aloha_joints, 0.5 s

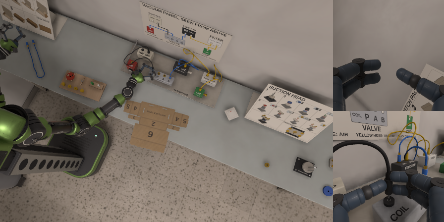R joints 27 10 73 101 -27 -17, 691 -509 77, 77 -64 4, -64 -76 7, 5, tips 0 -11 127, 12 11 130, -12 11 130. L joints 20 -17 135 52 -51 -35, 534 249 324, 84 -16 51, 46 -29 -84, 23, tips 0 20 130, 12 -20 131, -12 -19 131. Torso joints 639. Base. Camera 170 -807 1438, 21 8 -97, 38 -92 0
[0.349, -0.302, 2.348, 0.900, -0.896, -0.604, 0.18, 0.000, 0.020, 0.130, 0.012, -0.020, 0.131, -0.012, -0.019, 0.131, 0.468, 0.180, 1.273, 1.769, -0.479, -0.305, 0.04, 0.000, -0.011, 0.127, 0.012, 0.011, 0.130, -0.012, 0.011, 0.130, 0.639, 0.000, 0.000, 0.000]

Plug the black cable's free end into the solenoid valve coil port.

[0.348, -0.301, 2.348, 0.898, -0.896, -0.603, 0.18, 0.000, 0.021, 0.130, 0.012, -0.020, 0.131, -0.012, -0.020, 0.130, 0.468, 0.183, 1.249, 1.807, -0.483, -0.349, 0.00, 0.000, -0.004, 0.123, 0.012, 0.005, 0.127, -0.012, 0.003, 0.126, 0.639, 0.000, 0.000, 0.000]
